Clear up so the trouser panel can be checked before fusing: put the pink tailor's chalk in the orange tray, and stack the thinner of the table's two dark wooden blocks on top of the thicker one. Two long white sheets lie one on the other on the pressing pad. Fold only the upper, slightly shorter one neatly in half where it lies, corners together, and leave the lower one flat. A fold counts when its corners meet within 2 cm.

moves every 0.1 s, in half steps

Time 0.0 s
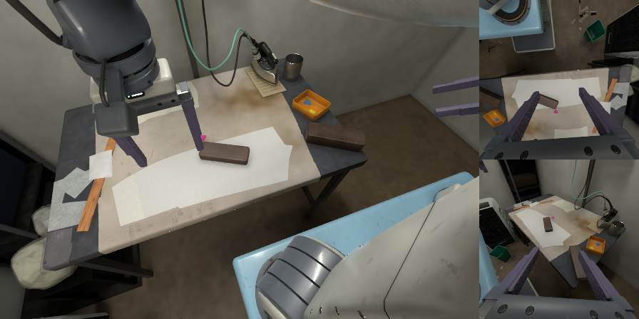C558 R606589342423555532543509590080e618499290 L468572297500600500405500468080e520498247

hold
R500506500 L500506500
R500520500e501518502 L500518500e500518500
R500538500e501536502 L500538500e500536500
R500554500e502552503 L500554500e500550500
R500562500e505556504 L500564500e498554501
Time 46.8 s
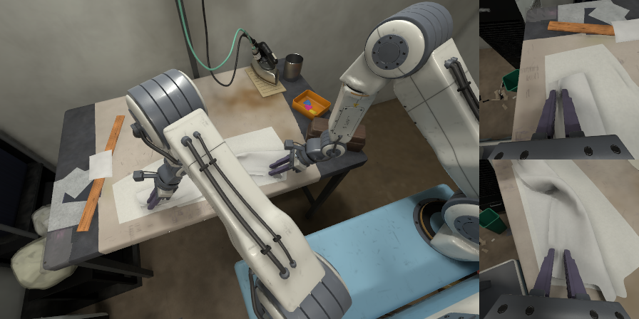C558 R521674346439579511518500598018e563550335 L416673314441578481469499595010e471555305

L503504490500500497496
L503504490
R500504497500500500495 L503504490499500498497
R500504497500500500495 L503504490
R500504497500500500504 L503504493500500500504
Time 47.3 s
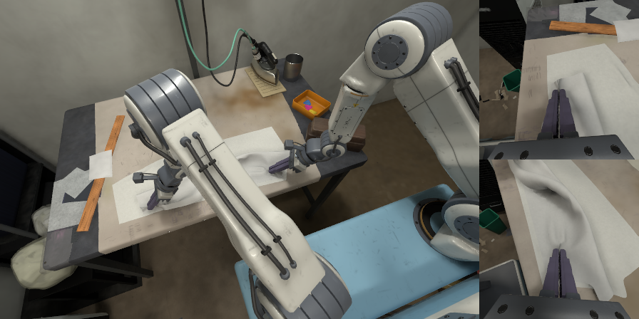C558 R521674346439578511518500598002e563550335 L416673313441579482470499595002e471555304

hold
hold
L502504496499498498500
hold
hold
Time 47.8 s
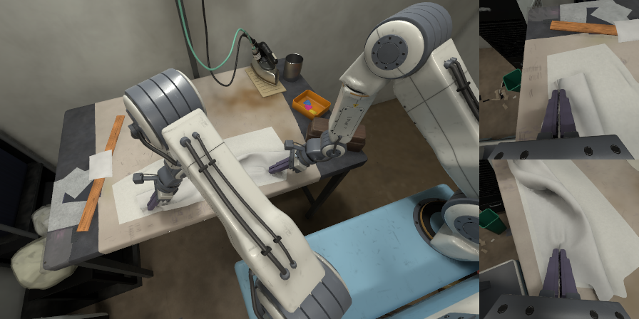C558 R521674346439578511518500598002e563550335 L416673312441579482469499595002e471555304

hold
hold
R502498499 L502498499
R502492499 L500490500
R501482502 L499482506
R502476506 L497476512
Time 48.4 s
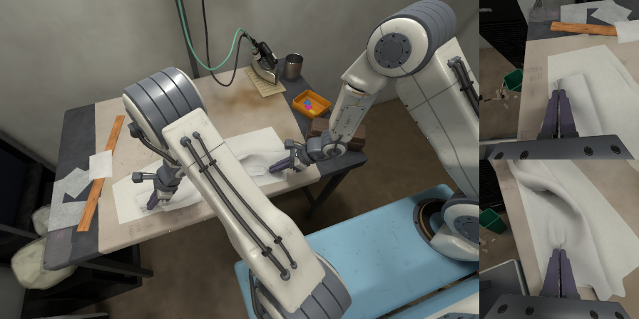C558 R521672346439579511517500598002e564549334 L416672313442579481469499595002e471554304

L497480512
R501490504
L498496504
hold
hold
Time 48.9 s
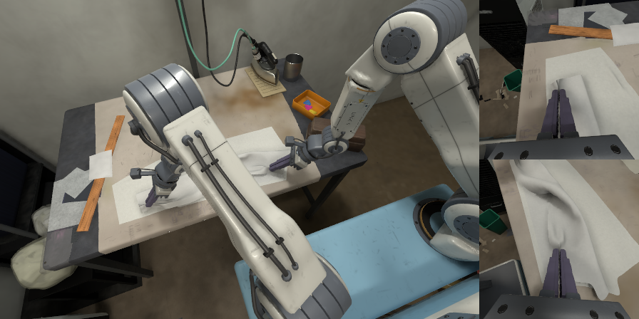C558 R521670347439579511518500598002e565547333 L416670314442579481469500595002e472552303

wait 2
R502500503 L494498509
R505502504 L488498518
R506504505 L486502525
R506506505 L486508525
R504510505 L490514517
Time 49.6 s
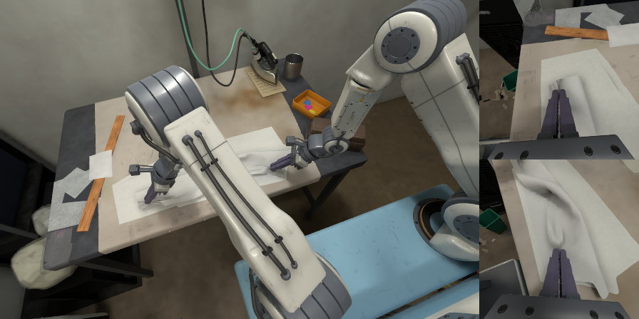C558 R522671347439579511517500598002e566548334 L414670317442579481469500595002e472554304

R502514503500500500516 L494516509500500500516
hold
hold
L500502500
hold
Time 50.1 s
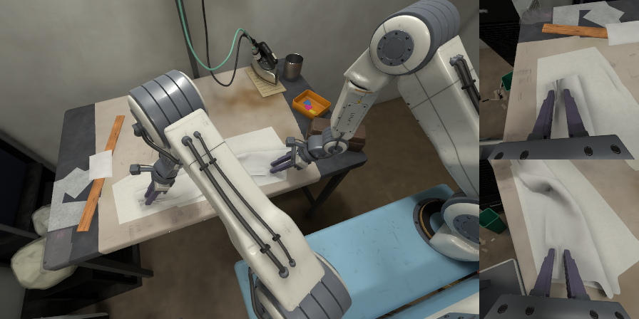C558 R522672348439579511518500598018e565549335 L413672319442579481469500595018e471556305

hold
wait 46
R502472499500500500512 L500472500500500500511
R502442499500500500527 L502442499500500500526
R504406495 L505404496
R507384493499500498515 L508382494500500500516
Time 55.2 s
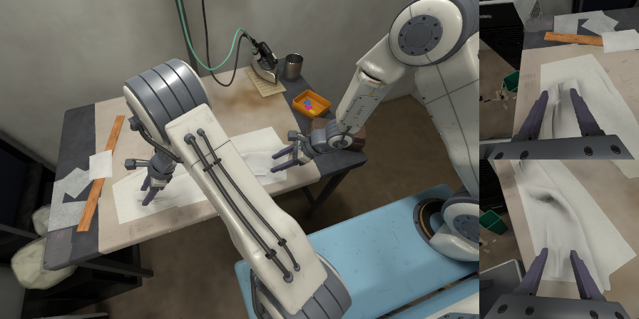C558 R523663347439578511518500598058e568542331 L413662318441579481469500595058e473550303

R510368490 L511368492
R511368492 L511370492
R511406495502500499500 L510406493
R506448498 L505448496
hold
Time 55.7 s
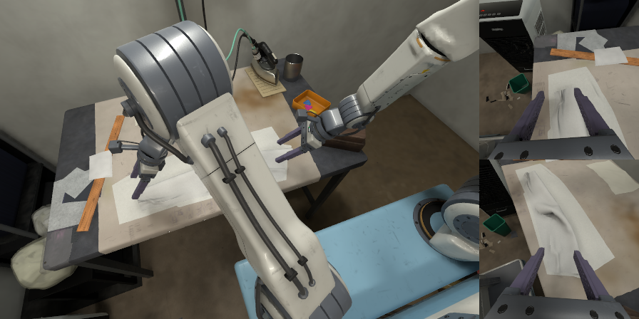C558 R524643346440579511518500598060e580525315 L415643317442579481469500595060e481536294

L500494500500500500500
hold
hold
hold
hold
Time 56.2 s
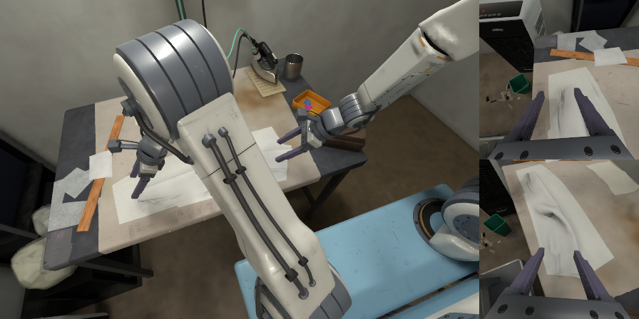C558 R524643346440579511518500598060e580525315 L415642317442579481469499595060e482535293

hold
hold
hold
hold
hold
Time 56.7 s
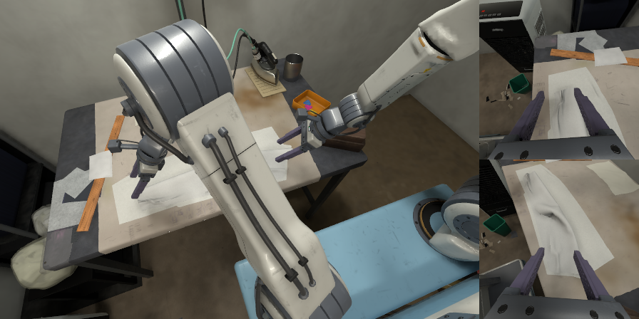C558 R524643346440579511518500598060e580525315 L415642317442579481469499595060e482535293

done
